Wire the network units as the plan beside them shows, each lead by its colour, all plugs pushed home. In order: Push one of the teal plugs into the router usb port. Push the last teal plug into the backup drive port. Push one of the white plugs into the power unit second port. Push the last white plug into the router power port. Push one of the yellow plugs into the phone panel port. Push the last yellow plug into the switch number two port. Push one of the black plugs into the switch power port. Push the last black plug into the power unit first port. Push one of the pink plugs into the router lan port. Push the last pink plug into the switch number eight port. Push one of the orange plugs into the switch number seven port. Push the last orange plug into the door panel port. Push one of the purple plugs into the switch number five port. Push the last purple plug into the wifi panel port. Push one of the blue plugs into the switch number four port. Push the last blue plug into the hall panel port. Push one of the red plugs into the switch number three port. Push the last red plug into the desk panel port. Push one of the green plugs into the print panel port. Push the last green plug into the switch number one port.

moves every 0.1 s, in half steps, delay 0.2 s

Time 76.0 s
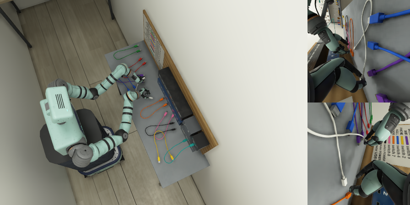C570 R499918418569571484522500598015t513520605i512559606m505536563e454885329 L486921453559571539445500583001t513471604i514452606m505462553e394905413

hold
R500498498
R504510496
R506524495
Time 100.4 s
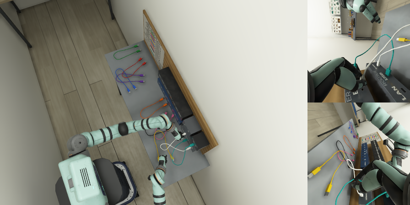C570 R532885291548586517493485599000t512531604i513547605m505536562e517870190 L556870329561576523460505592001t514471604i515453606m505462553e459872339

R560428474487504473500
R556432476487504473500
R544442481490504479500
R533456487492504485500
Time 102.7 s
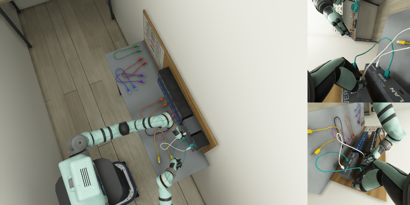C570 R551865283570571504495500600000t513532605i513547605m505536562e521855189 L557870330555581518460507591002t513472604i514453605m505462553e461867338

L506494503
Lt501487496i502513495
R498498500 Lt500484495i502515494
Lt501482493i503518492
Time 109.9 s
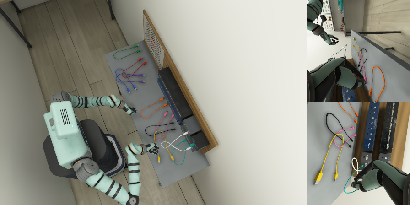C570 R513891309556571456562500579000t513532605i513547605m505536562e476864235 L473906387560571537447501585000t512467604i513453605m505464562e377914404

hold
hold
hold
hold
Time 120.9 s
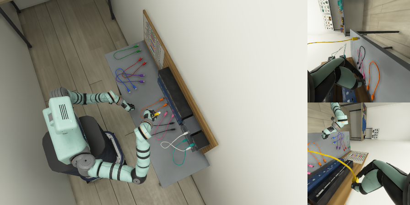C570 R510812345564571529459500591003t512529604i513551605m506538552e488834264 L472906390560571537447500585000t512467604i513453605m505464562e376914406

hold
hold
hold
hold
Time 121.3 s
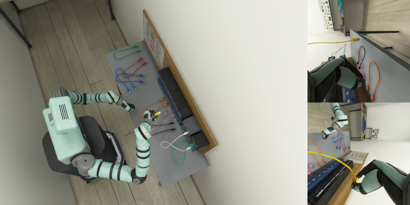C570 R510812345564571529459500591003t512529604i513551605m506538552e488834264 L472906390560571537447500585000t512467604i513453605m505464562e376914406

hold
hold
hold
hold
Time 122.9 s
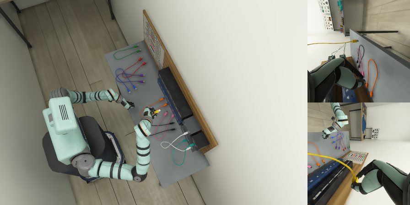C570 R509813353564571529459500591003t513529604i513551605m506538552e489833271 L470906398560571536449500586000t512468604i513453605m505464562e373912413

R480502597t502516495i502484494e497496587 L478496599500506500500e468476556
R478502595t503518494i503482493e492494583 L476496599500504500500e467474552
R479502593t503521492i504480491e487492584 L474496599500504500500e468474545
R483502592t503523490i504477490 L474496597500506500500e472472541
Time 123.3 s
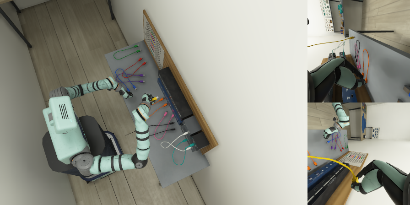C570 R506814375564571529459500591003t513529604i513551605m506538552e488831289 L466906420562571533452500588000t512468604i513453605m505464562e365907424

R484502594t503525488i505475488 L474498595500506500500e478474536
R481500592 L476498597500504500500e483474534
R481498590 L478498597500504500500e491472531
R479498591 L481496586502504500500e499474526
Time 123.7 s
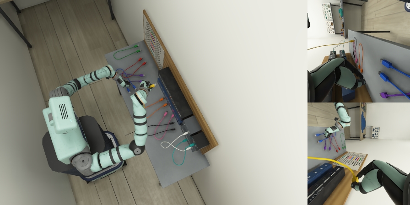C570 R503815395564571529459500591002t513530604i513551605m506538552e483828306 L460906442563571530456501590000t512468604i513453605m505464562e360901433

R479498591 L483494568502504500500
R481504588 L488496541
R482514580 L495496515
R486532558
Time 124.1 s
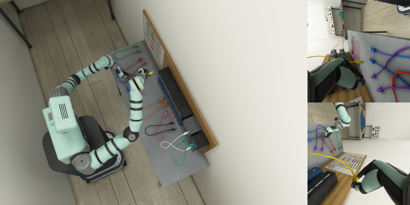C570 R499816416564571529459500591002t513530604i513551605m506538552e472823323 L457906457564571528459501591000t512468604i513453605m505464562e359896438

R493552527 L500494496
R498562504
R501562494t502518493i504481492
R501562490t502519492i504480491
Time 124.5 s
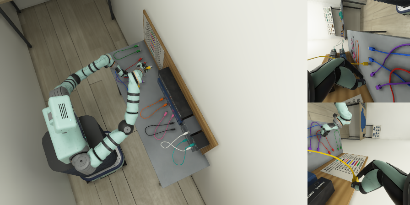C570 R497827425564571529459500591002t513530604i513551605m506538552e470828328 L457905458564571529459501591000t512468604i513453605m505464562e360896438

R497564486t502522491i502477489
R496566478t506524489i498475487
R495570468i503475488
R496572462t508525488i505476488
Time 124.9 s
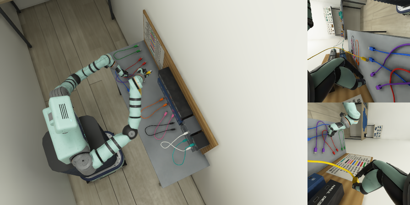C570 R497841423565570529459500591002t510530604i513550605m506538552e474840323 L457905458564571529459501591000t512468604i513453605m505464562e359896438

R496572458
R496572458
R496570460
R494570460
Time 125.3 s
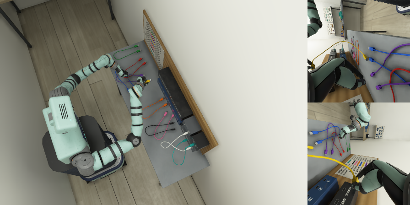C570 R496858414565570530459499591002t514530604i513551605m506538552e479854314 L457905458564571529459501591000t512468604i513453605m505464562e359896438

R492568463
R494570460498500500500t502525489
R494570458
R494570458
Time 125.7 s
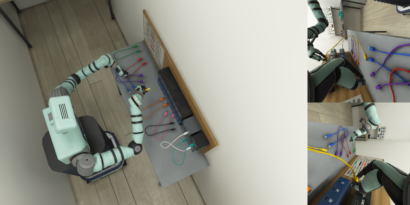C570 R495874406565571529459500591002t515530604i513551605m506538552e480866304 L457905458564571529459501591000t512468604i513453605m505464562e359896438

R494570462
R496570462t500522490i504479490
R494570460t499515495i502486495
R492570459t499511496i502489496
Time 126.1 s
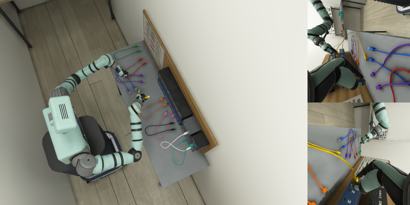C570 R494890398564571529459500591002t515529604i513551605m506538552e478877295 L457905458564571529459501591000t512468604i513453605m505464562e359896438

R492572459
R492572461
R492572461
R492566465
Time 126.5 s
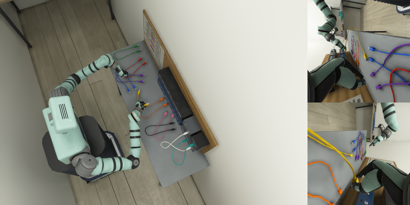C570 R492907390564571529459500591003t513529604i513551605m506538552e474886285 L457905458564571529459501591000t512468604i513453605m505464562e359896438

R495556468
R496538476
R497516488
hold
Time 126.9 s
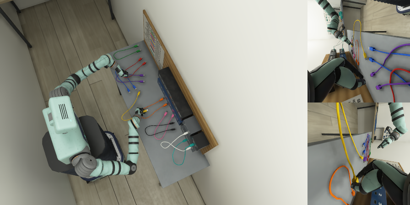C570 R491919384564571529459500591003t513529604i513551605m506538552e470892278 L457905458564571529459501591000t512468604i513453605m505464562e360896438

hold
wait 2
R500496496
L499498494
R500496496
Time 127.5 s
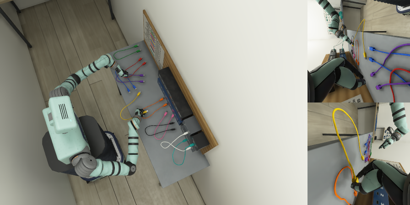C570 R491920383564571529459500591003t513529604i513551605m506538552e470892278 L457905458564571529459501591000t512468604i513453605m505464562e360896438

hold
L500496498
hold
L501496494500498500500t500504500i499497500
L510502477500490500500t500509500i499491500
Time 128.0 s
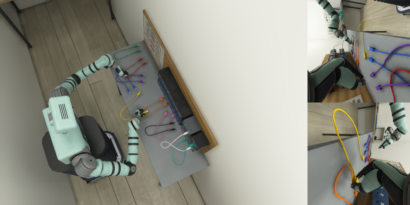C570 R491920383564571529459500591003t513529604i513551605m506538552e470892277 L457906457564571529459501591000t512468604i513453605m505464562e360896438

L522510456500482500500t500513500i499488500
L531518432500474500500e516540456
L540524417500468500500i500494500e524550439
L545524411500464500500e533550430
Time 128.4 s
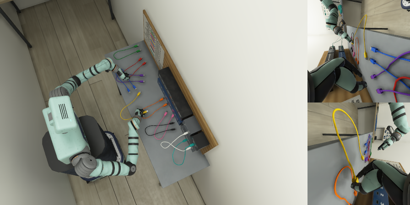C570 R491920383564571529459500591003t513529604i513551605m506538552e470892277 L462909449560571537447501585012t512478604i513443605m505464562e361902432

L545524411502464500500e542548419
L546524415502466500500e549544409
L544522419500466500500e551534406
L537518432500472500500e539520432
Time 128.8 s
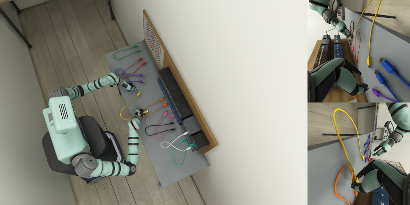C570 R491920383564571529459500591003t513529604i513551605m506538552e470892277 L472915431548571551427500568016t512481604i513441605m505464562e370912415

L527512449502478500500e526508463
L513506474502488500500
hold
L498498500
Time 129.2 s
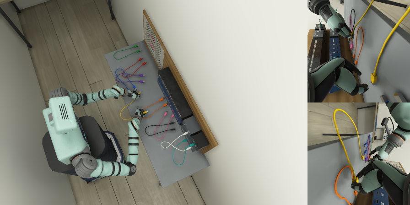C570 R491920383564571529459500591003t513529604i513551605m506538552e470892277 L478918420539571559416500555016t512481604i513441605m505464562e376915405

hold
hold
hold
hold
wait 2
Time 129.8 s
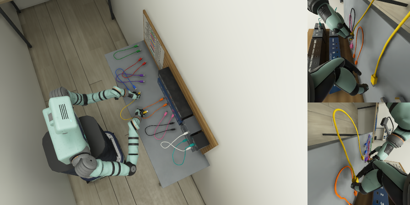C570 R491920383564571529459500591003t513529604i513551605m506538552e470892277 L478918420539571559417500555016t512481604i513441605m505464562e376915405

hold
L498512504
L499526508500498500500
L499530508
L501530506t501497500i500503500
L502526504t501495500i500505500
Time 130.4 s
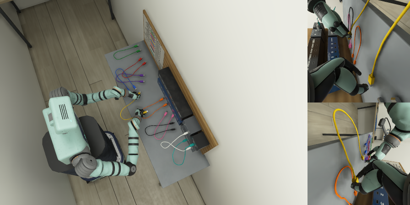C570 R491920383564571529459500591003t513529604i513551605m506538552e470892277 L478922421538571559416500554016t512481604i513441605m505464562e374915405

L502518502t500495500i500505500
L500508500t500496500i500506500
Lt500497500i500506500
Lt500497500i500506500
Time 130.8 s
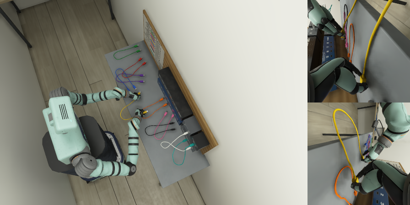C570 R491920383564571529459500591003t513529604i513551605m506538552e470892277 L479928422538571559416500554010t513477604i513445606m505464562e373915405

Lt500497500i501506499
Lt500496500i501505499
Lt500497499i501507498
Lt502487495i503516494m500500498
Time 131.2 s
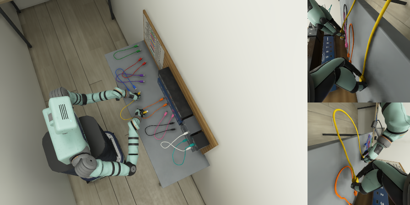C570 R491920383564571529459500591003t513529604i513551605m506538552e470892277 L479928422539571559416500554005t513474604i513449606m505464562e373915405

Lt503478491i505525489m500500497
Lt503475489i505527486
Li505526487m500500497
Lm500500497
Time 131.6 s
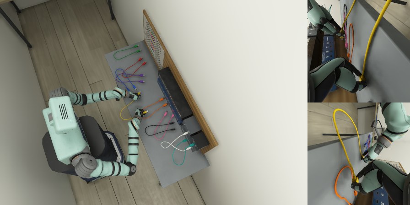C570 R491920383564571529459500591003t513529604i513551605m506538552e470892277 L479928422539571559416500554003t513473604i513451605m505464560e373915405

hold
R500492500 L498496500m500500497
R500472498 L496480496
R502448496 L493460489t502479492i504523489m500500497
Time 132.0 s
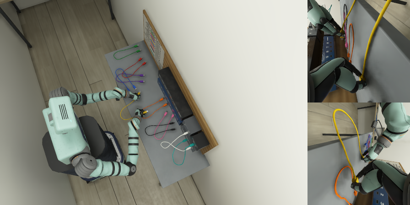C570 R491920383564571529459500591003t513529604i513551605m506538552e470892278 L479928422538571559416500554002t513472604i513451605m506463557e373915405

R505422493500504500500 L488434479t502487496i503516494e508492515
R513408489500512500500t500511496 L483416474t501490497i502513495m500500498e514490521
R530410481500522500500t500513496i502487496 L496408480500506500500t502487496i502515494m500499498e532484521
R548422475500530500500t500516495i502484494 L517410488500516498500t503483494i501518492e551476527
